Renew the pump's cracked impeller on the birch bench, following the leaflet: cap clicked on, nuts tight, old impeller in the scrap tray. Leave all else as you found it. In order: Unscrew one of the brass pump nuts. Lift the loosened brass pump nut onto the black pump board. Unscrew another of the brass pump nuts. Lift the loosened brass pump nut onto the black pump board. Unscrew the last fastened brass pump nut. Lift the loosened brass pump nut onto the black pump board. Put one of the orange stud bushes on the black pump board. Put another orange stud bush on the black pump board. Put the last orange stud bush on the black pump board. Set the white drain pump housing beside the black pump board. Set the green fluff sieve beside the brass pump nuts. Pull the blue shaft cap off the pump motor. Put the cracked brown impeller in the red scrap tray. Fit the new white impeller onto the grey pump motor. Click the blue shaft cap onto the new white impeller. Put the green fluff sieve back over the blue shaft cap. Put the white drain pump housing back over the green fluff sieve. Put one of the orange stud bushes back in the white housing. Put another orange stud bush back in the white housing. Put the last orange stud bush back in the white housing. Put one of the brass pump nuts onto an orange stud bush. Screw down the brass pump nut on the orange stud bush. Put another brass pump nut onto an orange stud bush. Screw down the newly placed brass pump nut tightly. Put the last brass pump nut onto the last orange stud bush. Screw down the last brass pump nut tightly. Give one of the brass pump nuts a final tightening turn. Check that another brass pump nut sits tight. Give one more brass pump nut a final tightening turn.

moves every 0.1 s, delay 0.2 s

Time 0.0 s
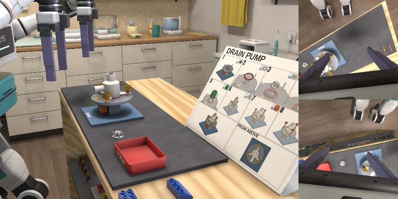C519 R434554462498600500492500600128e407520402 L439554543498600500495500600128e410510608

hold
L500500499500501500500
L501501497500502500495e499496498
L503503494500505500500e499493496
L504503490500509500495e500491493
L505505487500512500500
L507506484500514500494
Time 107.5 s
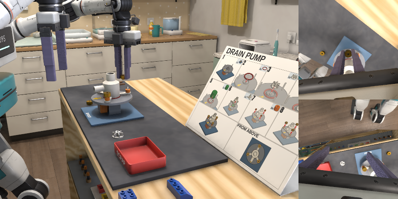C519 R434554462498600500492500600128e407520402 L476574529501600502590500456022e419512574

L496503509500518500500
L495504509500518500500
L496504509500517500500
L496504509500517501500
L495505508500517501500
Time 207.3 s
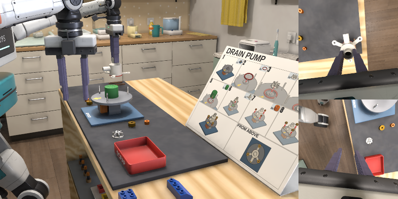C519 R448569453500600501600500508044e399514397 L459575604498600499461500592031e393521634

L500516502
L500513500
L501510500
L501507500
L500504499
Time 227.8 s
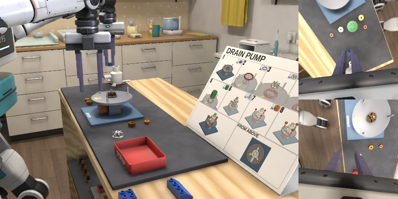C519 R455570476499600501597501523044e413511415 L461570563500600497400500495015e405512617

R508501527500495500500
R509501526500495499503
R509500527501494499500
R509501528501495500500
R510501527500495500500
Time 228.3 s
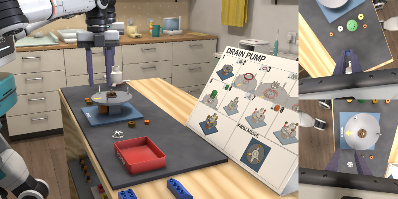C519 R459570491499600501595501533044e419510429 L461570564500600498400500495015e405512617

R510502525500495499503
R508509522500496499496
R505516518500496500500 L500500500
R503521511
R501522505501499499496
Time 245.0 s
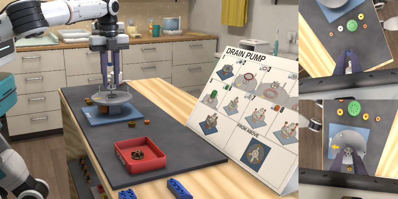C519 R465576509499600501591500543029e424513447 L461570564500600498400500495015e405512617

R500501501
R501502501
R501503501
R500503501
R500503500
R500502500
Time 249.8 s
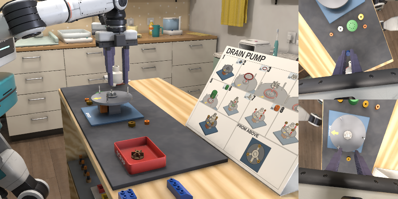C519 R474571497499600501590500545042e424513443 L461570563500600498400500495015e405512617

R516501477500498500497 L503501481
R517501477 L503501478
R517501477 L503500474
R516501477500499499496 L504500472
R517500476500498499500 L504500471
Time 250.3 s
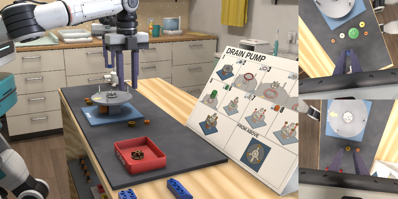C519 R483572483499600502588500547034e424515440 L462570554500600498400500495015e409511611

R518500476 L503500471
R516500478499499500500 L503500472
R513501480499499500500 L503500472
R511501484 L503500471
R509500487500499500503 L503500470
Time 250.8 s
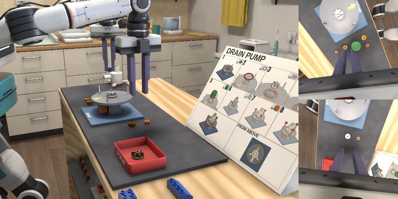C519 R492572471499600502587500549030e425517442 L464570538500600498400499495015e414510598

R507499491 L504500471
R504500495 L504500472
R502500498499500499500 L505500473
R501500499499500499503 L505500472
R500499500500500500497 L504500471
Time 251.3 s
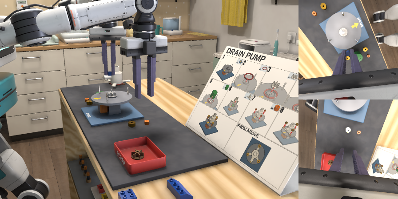C519 R495572465499600502587500550033e426519447 L466570521499600498400499495015e418511584

L504501472
L504506477
L504512484
L503516492
L501515498e501503501
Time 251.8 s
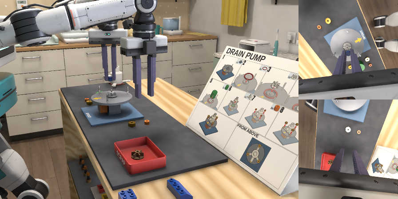C519 R495572465499600502587500550030e426518447 L468572507499600498400499495015e419513568

R500500500500500500503 L500510501
L500505501
L500503500
L500501500
R500500500500500500497
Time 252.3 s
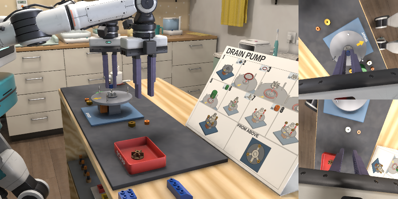C519 R496572465499600501587500550030e426519447 L468578506500600498400500495015e420515567

hold
hold
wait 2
L501501501
hold
L500502501
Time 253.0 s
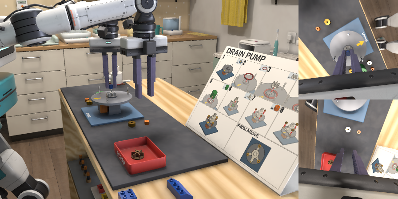C519 R496572465499600501587500550029e426519447 L468578506500600498400500495015e420515567

L500503501
L500503500
L500503500
L499503500
L499503500
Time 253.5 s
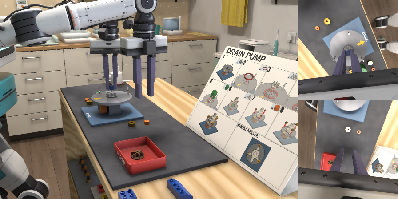C519 R496572465499600501587500550029e426519447 L469579507500600498400500495015e420515567

hold
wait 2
L500501500
hold
L501502500
L500503500
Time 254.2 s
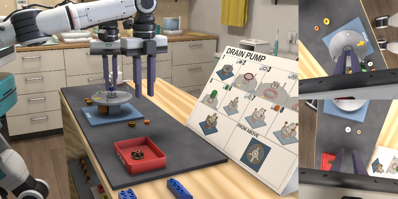C519 R496572465499600501587500550029e426519447 L469580506500600497400500495015e420516567

L500504500
hold
L501504500
hold
L501505500
L500506500
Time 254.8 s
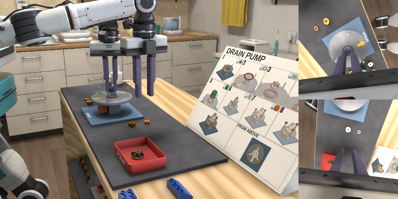C519 R495572465499600501587500550029e426519447 L469581506500600497400500495015e420516567

hold
hold
L501504501
L501502501
L501501501
L501499501
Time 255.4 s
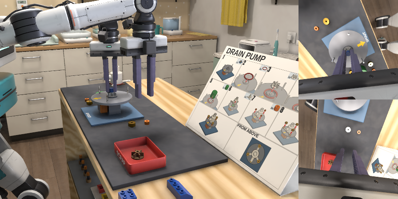C519 R495572465499600501587500550029e426519447 L469582506500600497400500495015e420517567

hold
L501498501
hold
hold
L501499501
L501500501500500500518
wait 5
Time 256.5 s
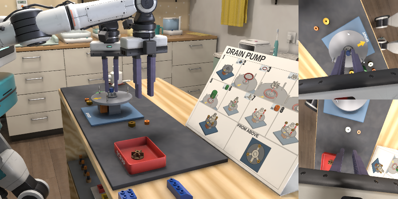C519 R496572465499600501587500550029e426518447 L469582507500600497400499496031e420517567

hold
L499498500
L500496500
L500492500500502500500
L500489499500503500505
L500484500500504499500
L499482503500505500507
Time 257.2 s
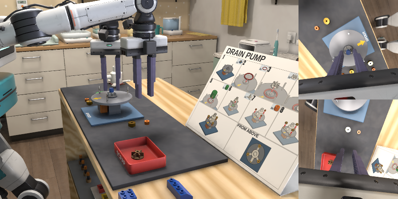C519 R496572465499600501587500550029e426519447 L469580507499600498400499497033e420516567

L496485510500510500500
L494491516500515500512
L491496521500517500500
L490500523500517500505
L490503523500517501500
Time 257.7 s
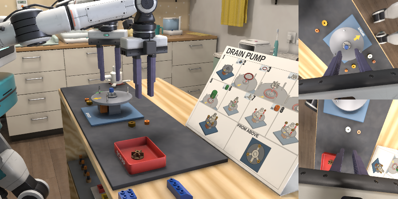C519 R496572465499600502587500550029e426519447 L467572510500600498401500513045e419512571

L490504522500517501505
L490504522501517500500
L491503523501517500504
L491503522500517501500
L491505521500516501503
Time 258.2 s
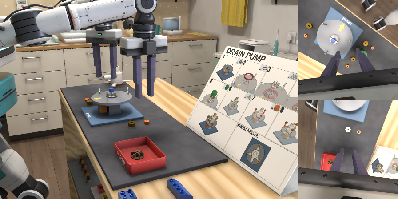C519 R496572465499600502587500550029e426519447 L460573523500600498411501545055e418512588

L492508519500516501500
L493510516500517501500
L494513515501517500500
L494515513501517500500
L495517512500517500500e497506513
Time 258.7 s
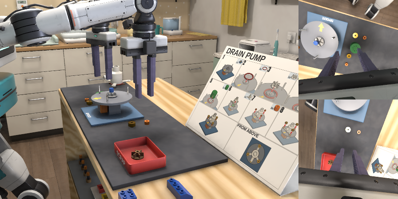C519 R496572465499600502587500550029e426519447 L455577534498600498430500572062e416515600

L496519510500516501500
L497522507500513501500
L498524505500509500500
L498523503500505500500
L499521501500503500500
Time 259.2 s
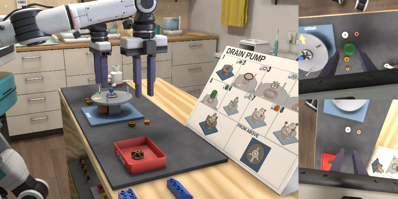C519 R496572465499600501587500550029e426518446 L452587540498600499455500589062e414520607

L500517500
L499513500
L499509500
L500506500
hold
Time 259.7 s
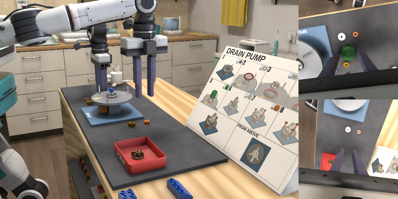C519 R496572465499600501587500550029e426518446 L451597541498600499460500592062e415526608

hold
hold
L500500500500500500497
hold
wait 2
L500500500500500500497
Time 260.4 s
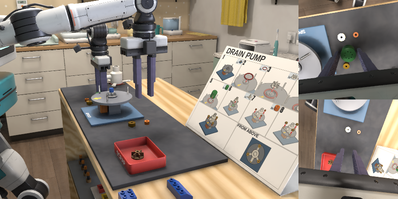C519 R496572465499600501587500550029e426518446 L451599541498600499460500592062e415526608

hold
L500500500500500500497
hold
L500500500500500500497
hold
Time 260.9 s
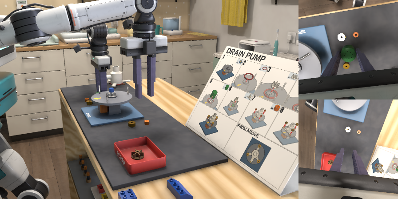C519 R496572465499600501587500550029e426518446 L451599541498600499460500592053e415527608

L500500500500500500497
hold
L500500500500500500497
hold
L500499500
L500498500
L500495500
L500492500
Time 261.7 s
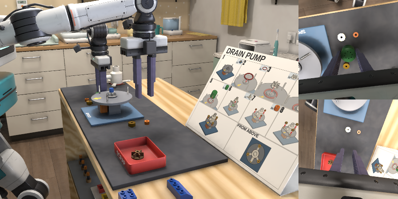C519 R496572465499600501587500550029e426518446 L451599541498600499460500592049e415526608

L500489500
L500485500
L500482500
L500480500
L500478500
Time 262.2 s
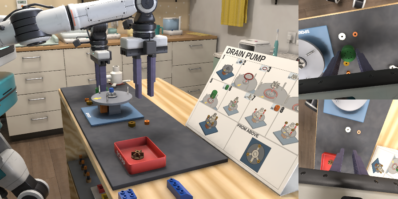C519 R496572465499600501587500550029e426518446 L451593541498600499460500592049e414524608

L500476500
L500476500
L500477499
L501478497
L502478494e500486491
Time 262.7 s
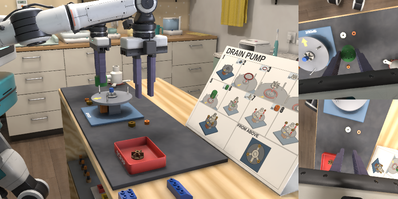C519 R496572465499600501587500550029e426518446 L451580541498600499460500592049e413519608

L504481490
L506485485
L508490482
L510493480
L510496478
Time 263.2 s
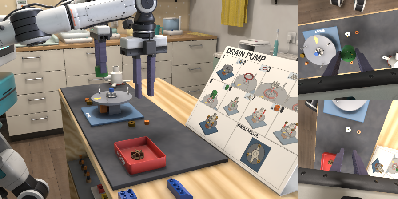C519 R496572465499600501587500550029e426518446 L453570536497600499460500592049e414513602

L510498478
L509498478
L509497479
L509497479
L510498479
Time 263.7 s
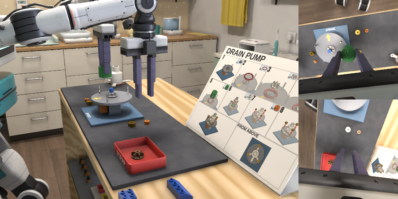C519 R496572465499600501587500550029e426518446 L458568523497600499460500592049e418512588

L510498478
L510498479
L509500480
L508504481
L506511486
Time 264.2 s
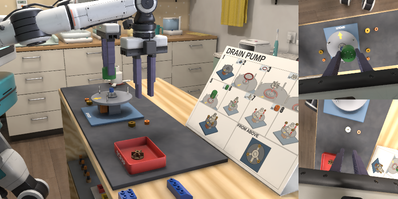C519 R496572465499600501587500550029e426518446 L464567512497600499460500592049e419512573

L503518493
L501520498
L501518500
L500515500
L499512500
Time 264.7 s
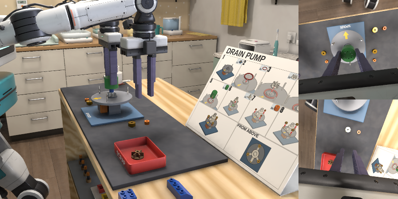C519 R496572465499600501587500550029e426518446 L466574507497600499460500592049e420516566

L500509500
L500506500
L499503500
hold
hold
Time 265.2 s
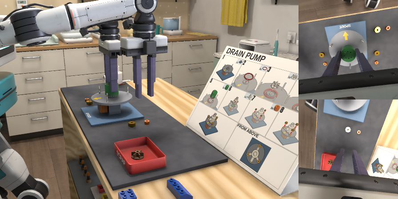C519 R496572465499600501587500550029e426518446 L466580507498600499460500592049e421519568

hold
L501500499
L501500498
L500501498
L500502499
L500503500
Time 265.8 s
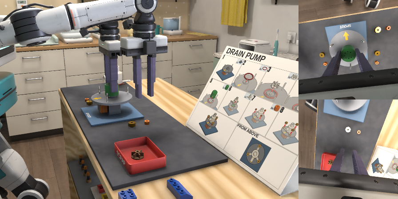C519 R496572465499600501587500550029e426518446 L466580506498600499460500592049e421519568

L500503500
L500503500
L500503500
L500503500
hold
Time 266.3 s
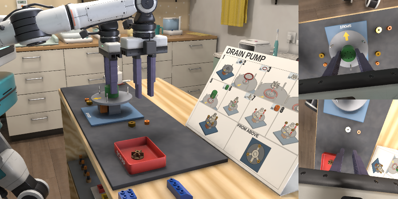C519 R496572465499600501587500550029e426518446 L466582506498600499460500592049e421520568

hold
hold
L499500501
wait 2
L500501500
hold
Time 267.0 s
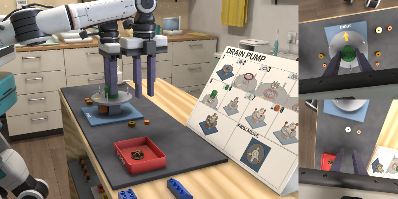C519 R496572465499600501587500550029e426518446 L465582506498600499460500592049e421520568

hold
L500501500500501500512
hold
hold
hold
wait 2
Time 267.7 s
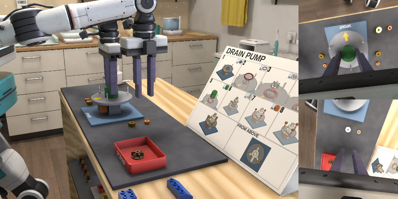C519 R496572465499600501587500550029e426518446 L465582506498600499461500592059e421520568

L500498500
L501496500
L501491500
L500486499
L500481500
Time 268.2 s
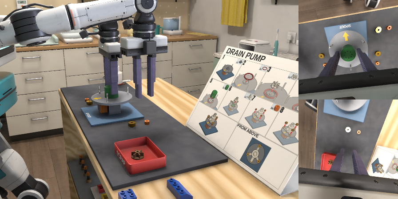C519 R496572465499600501587500550029e426518446 L466581506498600499461500592061e421520568

L499476502
L499477509500500500497
L498484521501500500507
L498492531500500500505
L497497535
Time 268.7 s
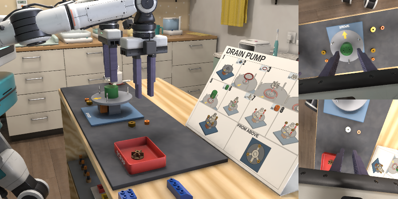C519 R495572465499600502587500550029e426518446 L465570509498600499461500592061e420515568

L497499535500500501490
L497500535501500501496e495497530
L497501535
R500500500 L497501535
L498500535
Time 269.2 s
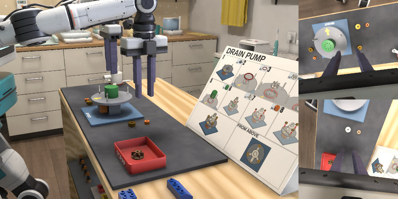C519 R496572465499600502587500550029e426518446 L464569528498600499461500592051e419513586

L499500535
L499500535500500500494
L498500535
L498500535500499501493
L498501534
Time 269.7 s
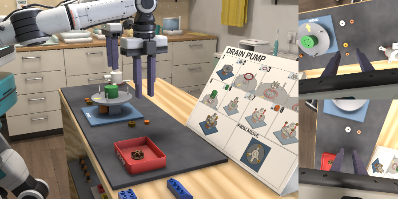C519 R496572465499600502587500550029e426518446 L463569548498600499461500592054e414514603

L497502534501500500500
L497501534
L497500534e486500520
L498500535
L499500535
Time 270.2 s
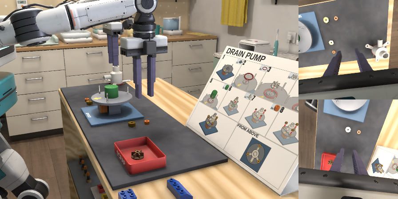C519 R496572465499600502587500550029e426518446 L461569567498600499461500592047e408516616

L499502534
L498503533
L497503534
L497502534
L498501534
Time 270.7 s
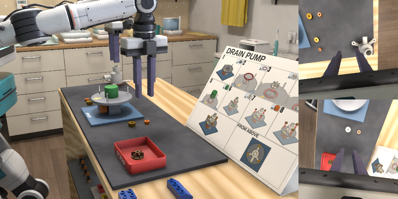C519 R496572465499600502587500550029e426518446 L460570586498600499461500592047e400518626

L498503533
L497508532
L498516525
L499524513e493507507
L499525503
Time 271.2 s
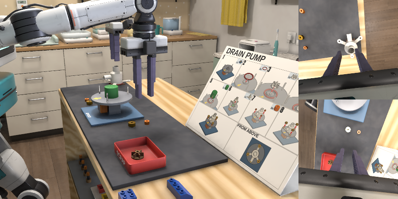C519 R496572465499600502587500550029e426518446 L459573605498600499460500592047e393521634

L500520500500500500500
L501514500
L501509500
L501505499
hold
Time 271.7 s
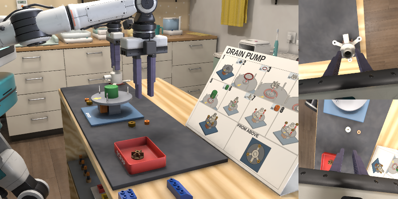C519 R496572465499600501587500550029e426518446 L459584606498600499461500592047e391525636

hold
hold
L500500500500500500492
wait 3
L500500500500500500492
hold
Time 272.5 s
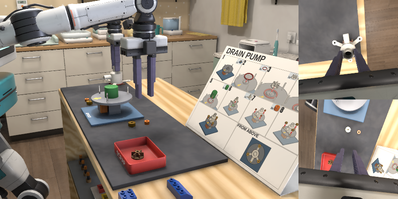C519 R496572465499600501587500550029e426518446 L459585606498600499461500592039e391526636

L500500500500500500492
hold
L500500500500500500492
hold
L500499500
L500498500
L500496500
L499494500
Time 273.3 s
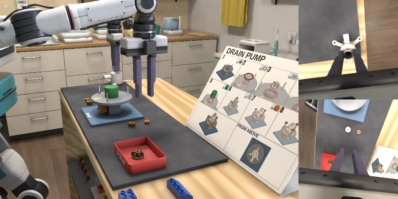C519 R496572465499600501587500550029e426518446 L459585606498600499461500592031e391526636

L500492500
L500492500
L500493500
L500496500
L500498500
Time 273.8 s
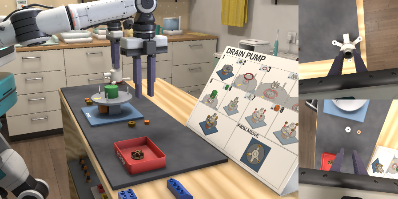C519 R496572465499600501587500550029e426518446 L459582606498600499461500592031e391525636

hold
hold
hold
L500498500
L501496499
L501494498
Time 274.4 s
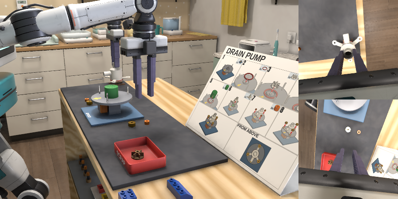C519 R496572465499600501587500550029e426518446 L459580606498600499461500592031e391524635

L500491498
L500487498
L500484497
L500481496
L500479494
